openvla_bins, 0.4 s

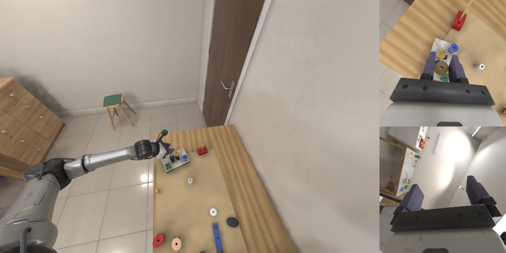R 83 265 -413, -81 56 -19, 15 -13 -98, 94. L -118 128 738, 57 12 81, 59 63 -51, 31. Base. Head 25 51. Camera 833, 0 -63 -78

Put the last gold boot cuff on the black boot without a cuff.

128 128 128 128 128 128 255 132 127 135 128 128 128 70 128 128 128 128 128
